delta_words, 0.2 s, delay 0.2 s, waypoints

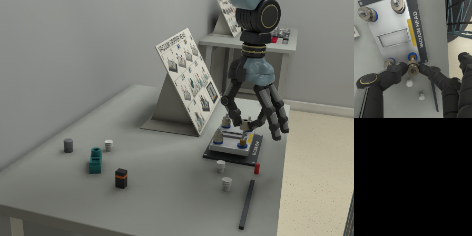R 201 379 1000, 0 100 -1, 83 0 -55, 19, tips 0 -22 175, 30 98 175, 0 20 177, -30 98 175. Base. Camera 488, 2 35 93, 100 -5 0

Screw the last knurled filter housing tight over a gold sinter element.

R right 1 down 7 near 1 close 14t500524489i500500500m500464482r500500500 B501500500
